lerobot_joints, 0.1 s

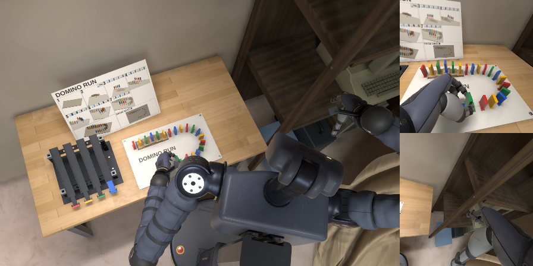R joints 4 136 43 133 119 -66 66, 350 -176 586, 0 0 -100, 100 0 0, 96, tips 15 -12 123, 21 106 124, 4 106 125, -13 107 122, -28 104 102. L joints -53 17 12 118 30 -19 49, 266 308 59, 38 -51 -77, -74 -67 8, 10, tips 15 -29 124, 16 -63 125, 6 -45 63, -10 -43 56, -22 -42 51. Torso joints 814. Base. Camera -185 245 1470, 39 -1 -92, 19 -98 9
{"right_j1.pos": 4.2, "right_j2.pos": 136.1, "right_j3.pos": 42.6, "right_j4.pos": 132.9, "right_j5.pos": 119.0, "right_j6.pos": -65.5, "right_j7.pos": 65.7, "right_grip.pos": 100, "right_thumb_x.pos": 15.0, "right_thumb_y.pos": -12.1, "right_thumb_z.pos": 123.1, "right_index_x.pos": 21.1, "right_index_y.pos": 105.7, "right_index_z.pos": 124.2, "right_middle_x.pos": 3.9, "right_middle_y.pos": 106.3, "right_middle_z.pos": 125.3, "right_ring_x.pos": -12.5, "right_ring_y.pos": 106.7, "right_ring_z.pos": 121.6, "right_little_x.pos": -28.2, "right_little_y.pos": 104.4, "right_little_z.pos": 102.2, "left_j1.pos": -53.5, "left_j2.pos": 17.3, "left_j3.pos": 12.4, "left_j4.pos": 118.1, "left_j5.pos": 29.6, "left_j6.pos": -18.6, "left_j7.pos": 48.6, "left_grip.pos": 11, "left_thumb_x.pos": 15.5, "left_thumb_y.pos": -29.0, "left_thumb_z.pos": 124.1, "left_index_x.pos": 15.7, "left_index_y.pos": -63.5, "left_index_z.pos": 125.4, "left_middle_x.pos": 6.3, "left_middle_y.pos": -44.9, "left_middle_z.pos": 62.7, "left_ring_x.pos": -9.8, "left_ring_y.pos": -43.1, "left_ring_z.pos": 55.8, "left_little_x.pos": -22.0, "left_little_y.pos": -41.6, "left_little_z.pos": 50.6, "t1.pos": 814.5, "forward.pos": 0.0, "left.pos": 0.0, "turn_left.pos": 0.0}

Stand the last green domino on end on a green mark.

{"right_j1.pos": 4.3, "right_j2.pos": 135.9, "right_j3.pos": 42.5, "right_j4.pos": 132.9, "right_j5.pos": 118.9, "right_j6.pos": -65.6, "right_j7.pos": 65.6, "right_grip.pos": 100, "right_thumb_x.pos": 14.9, "right_thumb_y.pos": -12.0, "right_thumb_z.pos": 123.1, "right_index_x.pos": 21.1, "right_index_y.pos": 105.6, "right_index_z.pos": 124.3, "right_middle_x.pos": 3.9, "right_middle_y.pos": 106.3, "right_middle_z.pos": 125.3, "right_ring_x.pos": -12.6, "right_ring_y.pos": 106.7, "right_ring_z.pos": 121.6, "right_little_x.pos": -28.2, "right_little_y.pos": 104.3, "right_little_z.pos": 102.2, "left_j1.pos": -52.6, "left_j2.pos": 27.5, "left_j3.pos": 4.8, "left_j4.pos": 111.7, "left_j5.pos": 35.1, "left_j6.pos": -4.9, "left_j7.pos": 46.7, "left_grip.pos": 0, "left_thumb_x.pos": 16.2, "left_thumb_y.pos": -39.0, "left_thumb_z.pos": 121.5, "left_index_x.pos": 17.3, "left_index_y.pos": -51.7, "left_index_z.pos": 121.8, "left_middle_x.pos": 6.3, "left_middle_y.pos": -44.4, "left_middle_z.pos": 62.9, "left_ring_x.pos": -9.9, "left_ring_y.pos": -42.9, "left_ring_z.pos": 55.9, "left_little_x.pos": -21.7, "left_little_y.pos": -41.6, "left_little_z.pos": 50.5, "t1.pos": 814.5, "forward.pos": 0.0, "left.pos": 0.1, "turn_left.pos": 0.0}
